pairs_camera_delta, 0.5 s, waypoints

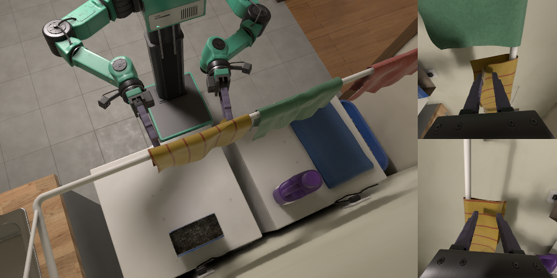R -139 2 794, 44 84 -32, -4 37 93, 42. L 53 -50 832, 15 92 -36, 4 -37 -93, 22. Camera 2245, 6 -34 -94

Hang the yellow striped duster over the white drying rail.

R: position x=+1 y=+0 z=+0 rotation rx=-0.6 ry=+0.2 rz=-0.1 | L: position x=-2 y=-6 z=+2 rotation rx=-0.6 ry=+0.0 rz=+0.0 grip=+10
